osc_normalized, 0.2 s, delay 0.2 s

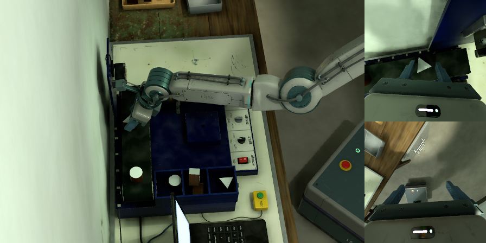R 725 -239 1111, 0 0 -100, 0 -100 0, 110. L 647 722 928, 38 21 -90, 50 -87 0, 54. Camera -93 1339 2386, 36 -41 -84, -75 -66 0

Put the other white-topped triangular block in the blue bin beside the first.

[0.000, 0.000, 0.000, 0.000, 0.000, 0.000, -1.00, -0.004, -0.001, -0.002, 0.000, 0.000, 0.000, 0.01]
